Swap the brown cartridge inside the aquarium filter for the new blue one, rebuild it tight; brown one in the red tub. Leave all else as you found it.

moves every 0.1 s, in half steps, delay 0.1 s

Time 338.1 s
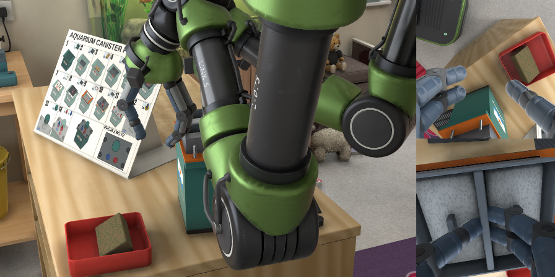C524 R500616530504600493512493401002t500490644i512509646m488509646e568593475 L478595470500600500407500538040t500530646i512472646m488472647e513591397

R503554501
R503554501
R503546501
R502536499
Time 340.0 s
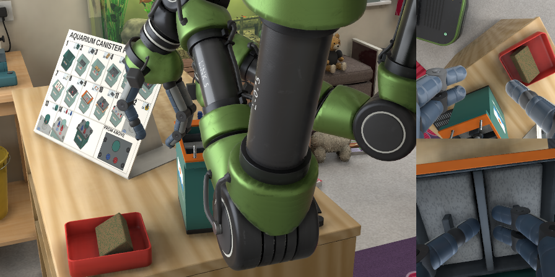C524 R501629531504600493512492401016t500483644i512517647m488516646e571594473 L478595470500600500407500538040t500530646i512472646m488472647e513591397

Rt500493502
R502490499t500494502
R502468499
R502444499
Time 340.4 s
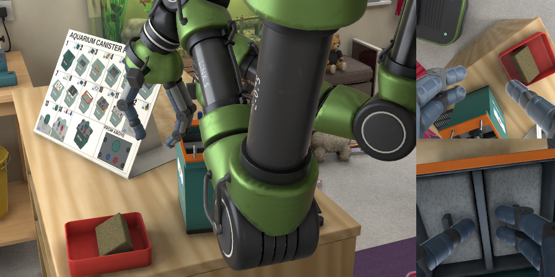C524 R501628531504600493512492401023t500478646i512518647m488518646e571594473 L478595470500600500407500538040t500530646i512472646m488472647e513591397

R502422499t500501500
R516422501t500504500
R539436508501502502500t500505499
R570458515
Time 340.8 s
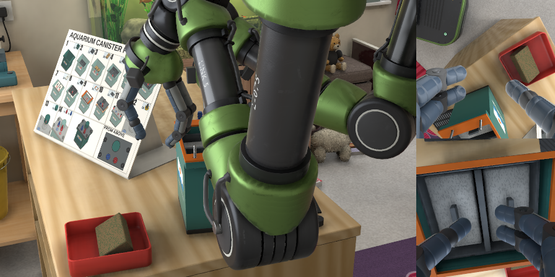C524 R502617531504600493512492401023t500478646i512518647m488518646e569593474 L478595470500600500407500538040t500530646i512472646m488472647e513591397

R597476522503502501500
R612498526503502501500
R620524529505502502500
R616552529505502502500
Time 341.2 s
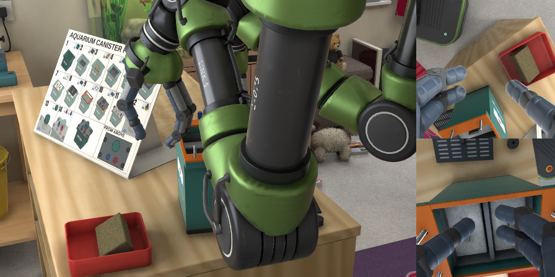C524 R516614535503600494511494401020t500480645i512518647m488518646e578594469 L478595470500600500407500538040t500530646i512472646m488472647e513591397

R605580525507504501500
R591600523507504501500
R580614524507504501500
R572616525506504504500
